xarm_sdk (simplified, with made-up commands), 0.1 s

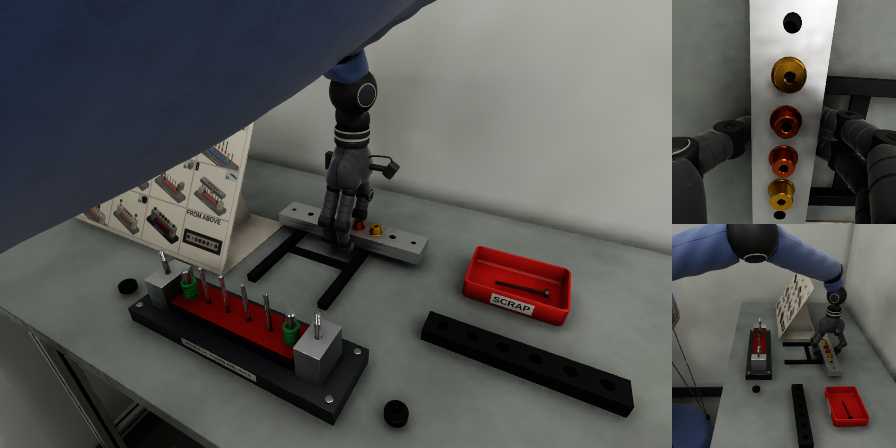R 873 -148 25, -3 0 -100, -100 0 3, 49, tips 0 -36 176, 15 35 178, -15 36 178. Base. Camera 319 -420 435, 74 40 -54, 47 -88 -1
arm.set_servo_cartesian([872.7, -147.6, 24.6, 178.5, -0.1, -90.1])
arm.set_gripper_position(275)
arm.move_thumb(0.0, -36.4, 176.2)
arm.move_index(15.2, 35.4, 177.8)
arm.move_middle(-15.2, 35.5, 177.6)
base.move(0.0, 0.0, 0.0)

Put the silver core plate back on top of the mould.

arm.set_servo_cartesian([872.8, -146.8, 35.6, 178.6, -0.1, -90.1])
arm.set_gripper_position(192)
arm.move_thumb(0.0, -2.4, 163.5)
arm.move_index(15.2, 9.2, 170.1)
arm.move_middle(-15.2, 9.4, 169.9)
